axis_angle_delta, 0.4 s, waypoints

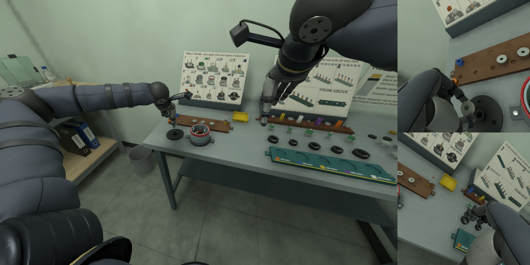R 494 7 270, 0 0 -100, 100 5 0, 96, tips 15 -12 123, 21 106 124, 4 106 125, -13 107 122, -28 104 102. L 569 373 78, 2 -5 -100, -86 -51 1, 10, tips 15 -29 124, 15 -64 126, 7 -44 63, -10 -42 56, -22 -41 51. Camera 128 36 448, 71 33 -62, 42 -91 0

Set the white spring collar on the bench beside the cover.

right position: 0.0 0.0 0.0; rotation: 0.04 0.13 -0.99 0.4
left position: 0.0 0.5 -4.5; rotation: 0.87 -0.38 0.30 0.1; gripper: 0.0; thumb: 0.0 -0.9 -0.2; index: 0.1 0.9 -0.2; middle: 0.0 0.0 0.0; ring: 0.0 0.0 0.0; little: 0.1 0.0 0.1
